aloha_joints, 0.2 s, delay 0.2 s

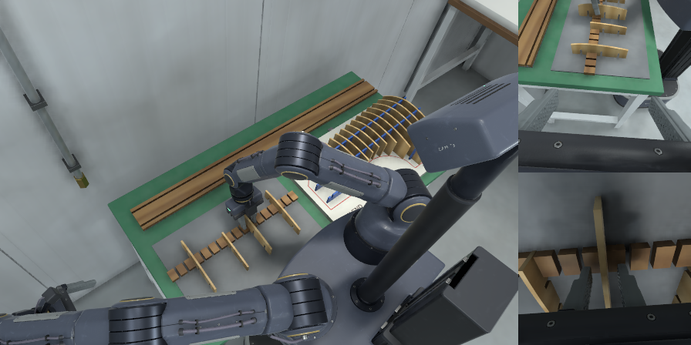R joints -52 77 -37 92 41 50 7, 385 34 21, -26 3 -96, -11 -99 0, 30. L joints 55 49 8 48 10 109 -142, 395 511 211, -9 -76 -64, -99 11 0, 110. Torso joints 507. Base. Camera -22 465 1191, 37 -42 -83, -69 -72 5
[0.951, 0.850, 0.137, 0.842, 0.176, 1.900, -2.480, 1.00, -0.907, 1.338, -0.652, 1.602, 0.717, 0.871, 0.115, 0.28, 0.507, 0.000, 0.000, 0.000]

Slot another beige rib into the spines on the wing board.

[0.951, 0.850, 0.137, 0.841, 0.176, 1.900, -2.480, 1.00, -0.906, 1.341, -0.646, 1.613, 0.724, 0.852, 0.113, 0.22, 0.507, 0.000, 0.000, 0.000]
